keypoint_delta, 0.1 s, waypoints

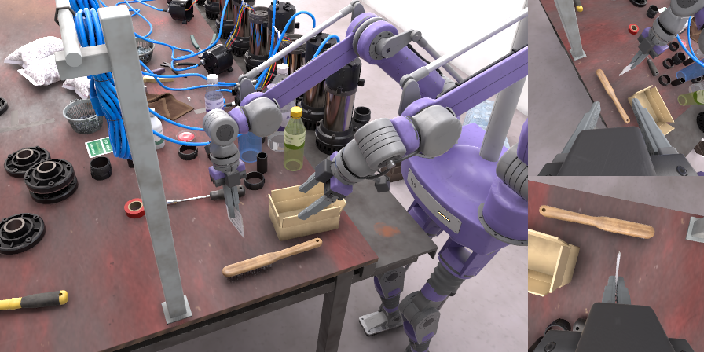R -75 866 846, 10 98 -18, -89 1 -46, 2. L 87 698 713, -48 84 26, 7 -26 96, 55. Camera 972, 0 66 75, 100 0 0

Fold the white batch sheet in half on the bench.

R501491500522489473514490469 L504513483492479518473483522
